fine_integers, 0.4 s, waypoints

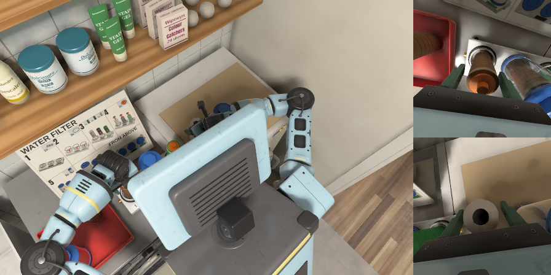R 529 -250 94, 56 0 -83, 0 -100 0, 80. L 490 120 121, 0 0 -100, 0 -100 0, 74. Base. Camera 85 157 1164, 31 -34 -89, -66 -75 6
52858,-24968,9381,-30009,60,-9209,8004,48973,12002,12102,31415,-5,-30,7446,0,0,0

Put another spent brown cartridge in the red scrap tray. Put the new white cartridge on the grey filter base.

53001,-24999,9216,-29982,-24,-9235,8004,48995,11970,12118,31410,0,-14,7446,-8,-2,0
